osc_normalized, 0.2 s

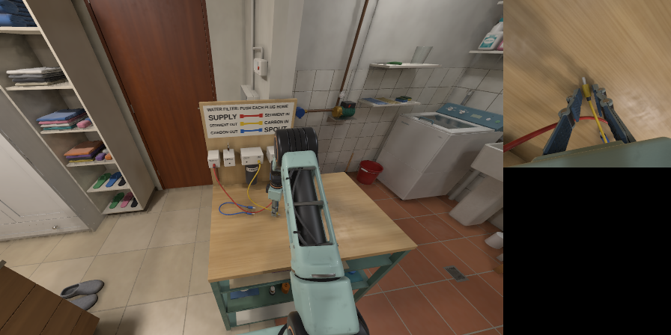R 582 -93 28, -2 -2 -100, -87 49 1, 26. Base. Head -9 35. Camera 7 122 742, 80 -12 -58, -15 -99 0

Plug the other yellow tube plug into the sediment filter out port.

[0.003, -0.005, -0.006, 0.000, 0.000, 0.000, 0.70, 0.000, 0.000, 0.000, 0.000, 0.000]
